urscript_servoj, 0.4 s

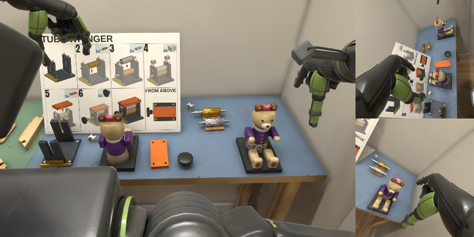R joints 142 104 -95 115 86 -93 15, 335 -492 233, 14 -1 -99, 99 -8 14, 72, tips 15 -12 123, 15 105 124, 6 43 74, -10 40 66, -21 39 60. L joints 136 31 -95 100 121 -66 18, 389 1 321, 0 0 -100, -57 82 0, 43, tips 15 -7 124, 15 -86 125, 6 -43 74, -10 -41 65, -21 -39 60. Torso joints 284. Camera -109 -205 546, 78 -3 -62, -4 -100 0
servoj([2.4817, 1.8079, -1.6525, 2.0083, 1.4999, -1.6312, 0.2569]) # right
rq_move(64) # right
set_thumb([0.015, -0.012, 0.123]) # right
set_index([0.015, 0.105, 0.124]) # right
set_middle([0.006, 0.043, 0.074]) # right
set_ring([-0.010, 0.040, 0.066]) # right
set_little([-0.021, 0.039, 0.060]) # right
servoj([2.3703, 0.5364, -1.6500, 1.7414, 2.1171, -1.1489, 0.3150]) # left
rq_move(142) # left
set_thumb([0.015, -0.007, 0.124]) # left
set_index([0.015, -0.086, 0.125]) # left
set_middle([0.006, -0.043, 0.074]) # left
set_ring([-0.010, -0.041, 0.065]) # left
set_little([-0.021, -0.039, 0.060]) # left
set_torso([0.284])

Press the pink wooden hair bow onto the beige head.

halt
